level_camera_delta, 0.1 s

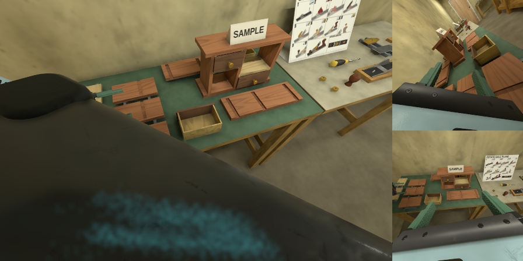R 313 45 121, -18 50 85, 92 -22 32, 110. L -238 380 340, 87 13 47, 17 83 -54, 72. Base. Head 28 58. Camera 535, 0 85 53, 100 0 0

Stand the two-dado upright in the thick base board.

R500500500 L462514464519508510500 E501500
